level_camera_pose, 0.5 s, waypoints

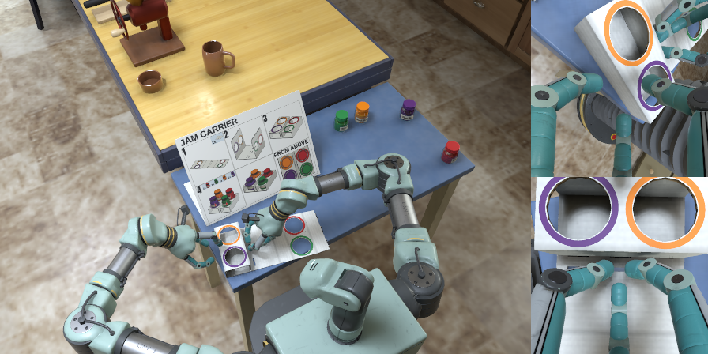R -78 1294 740, -52 84 -16, 15 27 95, 18, tips 0 -15 147, 13 8 147, -18 10 149. L -200 1262 703, 61 77 19, 73 -64 22, 46, tips 0 33 147, 27 -12 146, -28 -11 146. Base. Camera 2143, -2 79 61, 100 3 0
R481823435448584484515527595018t500500500i500500500m500500500 L450815426561577519573436522046t500500500i500500500m500500500 B500500500

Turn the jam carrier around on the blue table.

R469810432464593489520519596069t500470500i527515500m478513498 L422810411555580524573440533063t500506500i507492500m493491500
